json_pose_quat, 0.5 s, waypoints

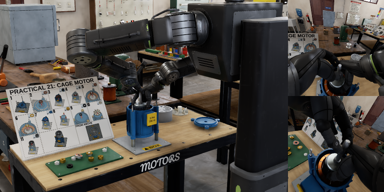R 490 79 922, -13 36 -92, 94 35 0, 52, tips 12 7 105, 20 71 106, 5 72 105, -9 36 47, -18 35 43. L 491 84 998, 8 -71 -70, -99 -10 -1, 24, tips 13 -22 104, 20 -59 105, 5 -57 105, -8 -34 55, -18 -33 50. Base. Camera -808 933 1412, 80 -54 -27, -56 -83 -1
{"right": {"position": [0.490, 0.079, 0.922], "rotation": [0.160, -0.560, -0.805, -0.111], "gripper": 0.052, "thumb": [0.012, 0.007, 0.105], "index": [0.020, 0.071, 0.106], "middle": [0.005, 0.072, 0.105], "ring": [-0.009, 0.036, 0.047], "little": [-0.018, 0.035, 0.043]}, "left": {"position": [0.491, 0.084, 0.998], "rotation": [0.256, 0.684, -0.620, 0.287], "gripper": 0.024, "thumb": [0.013, -0.022, 0.104], "index": [0.020, -0.059, 0.105], "middle": [0.005, -0.057, 0.105], "ring": [-0.008, -0.034, 0.055], "little": [-0.018, -0.033, 0.050]}, "base": [0.000, 0.000, 0.000]}

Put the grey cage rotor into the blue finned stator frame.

{"right": {"position": [0.490, 0.079, 0.924], "rotation": [0.158, -0.559, -0.807, -0.109], "gripper": 0.037, "thumb": [0.016, 0.044, 0.095], "index": [0.018, 0.052, 0.103], "middle": [0.005, 0.054, 0.101], "ring": [-0.009, 0.036, 0.046], "little": [-0.018, 0.034, 0.043]}, "left": {"position": [0.490, 0.083, 0.997], "rotation": [0.258, 0.683, -0.621, 0.285], "gripper": 0.011, "thumb": [0.012, -0.027, 0.104], "index": [0.020, -0.053, 0.105], "middle": [0.005, -0.049, 0.105]}}
